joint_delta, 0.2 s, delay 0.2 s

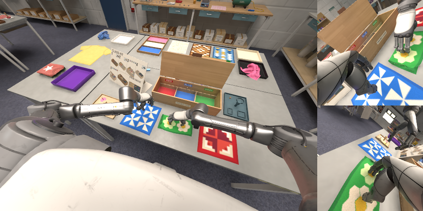R joints 52 34 -86 101 67 -36 -19, 489 22 24, 0 2 -100, -8 100 2, 65, tips 12 10 134, 25 91 135, 6 92 135, -12 92 131. L joints 15 60 -49 127 23 -56 44, 502 251 118, 0 0 -100, -90 43 0, 49, tips 13 -18 134, 25 -83 136, 6 -84 135, -11 -84 132. Torso joints 856. Base. Head 20 54. Camera 123 26 744, 54 20 -82, 34 -94 0

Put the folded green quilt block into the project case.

R494492496484502507490501t500500500i500500500m500500500r500500500 L500500500499501500500501t500500500i500500500m500500500r500500500 B500500500
